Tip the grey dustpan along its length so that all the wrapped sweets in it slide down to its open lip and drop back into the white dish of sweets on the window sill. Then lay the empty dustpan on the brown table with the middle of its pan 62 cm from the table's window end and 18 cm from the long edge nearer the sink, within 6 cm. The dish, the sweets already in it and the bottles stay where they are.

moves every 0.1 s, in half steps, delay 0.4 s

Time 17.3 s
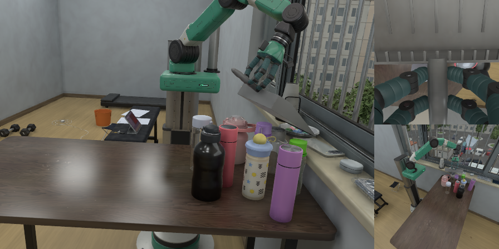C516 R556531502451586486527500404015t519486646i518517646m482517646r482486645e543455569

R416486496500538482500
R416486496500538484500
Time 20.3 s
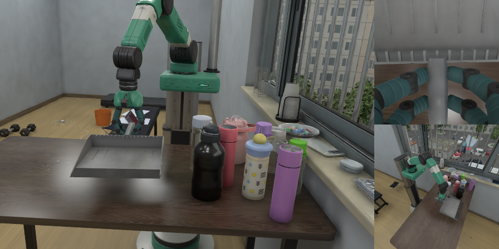C516 R454583496501600505400501498015t519486645i518517646m482517646r482486645e470473546

R500522500
R500510500
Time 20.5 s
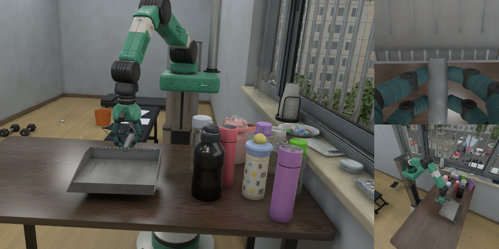C516 R453591496500600507400500499015t519486645i518517646m482516646r482485645e469477545

R500504500
hold
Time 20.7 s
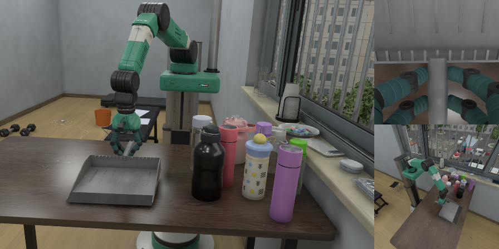C516 R453599496501600507400501500015t519486645i518517646m482516646r482485646e469483542

hold
R500502500502500501500t500518491i500474488m500476489r500521491
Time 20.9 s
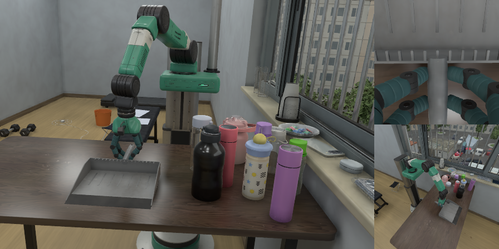C516 R453600496500600507400500501015t519486645i518517646m482516646r482485646e469483542

R500498500t500499500i500499500m500499500r500501500
R500488500t500498500i500502500m500502500r500498500
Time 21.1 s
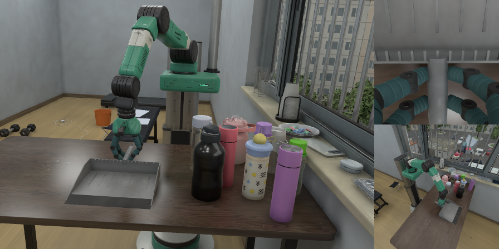C516 R453600496500600506400500501015t519486645i518517646m482516646r482485646e469484542

R500472500t500496500i500504500m500504500r500497500
R501444503t500490500i500509500m500510500r500489500
R501420507t500476500i500523499m500523500r500475499
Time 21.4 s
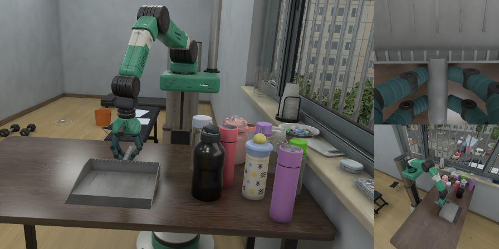C516 R453600496500600506400500501015t519486645i518517646m482517646r482485646e469484542

R500402516t500472501i500526500m500526500r500471500
R501402523r500479500
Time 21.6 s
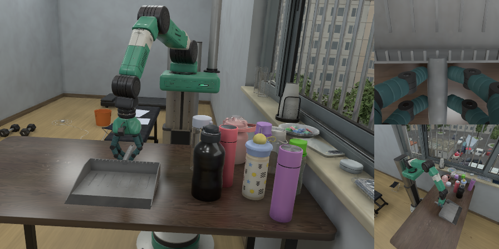C516 R453600496500600507400499501019t519484646i518519647m482518646r482483647e469483542

R500416525m500510500r500490500
R501436523i500503500
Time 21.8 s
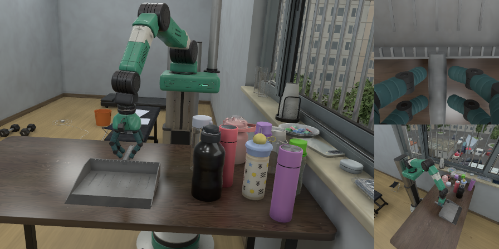C516 R453595496500600507400499501026t519480646i518522647m482522646r482480646e469480544

R499464515
hold
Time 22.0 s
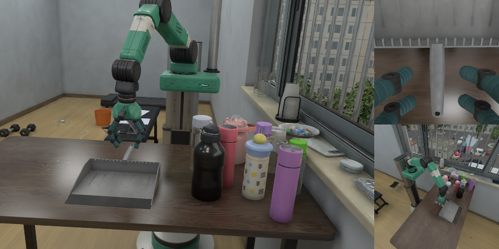C516 R453582498499600506400499501069t519457647i518542647m482541647r482458647e471468549

hold
hold
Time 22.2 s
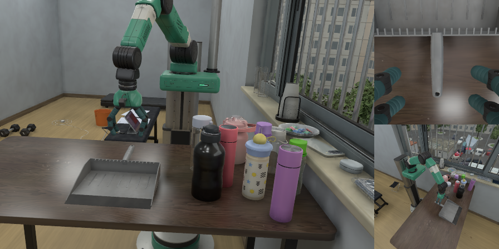C516 R453576500499600506400499501078t519453647i518547647m482546646r482453647e471464551

hold
hold
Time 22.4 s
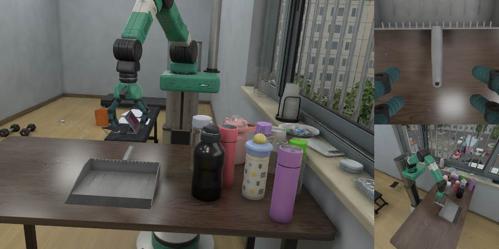C516 R453571502499600506400499501079t519452647i518547647m482547647r482453647e471461553

hold
hold
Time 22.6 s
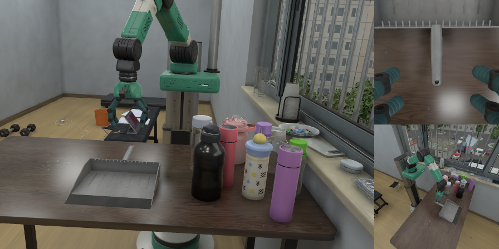C516 R453571502500600507400500501079t519452647i518547647m482547647r482453647e471461553

hold
hold
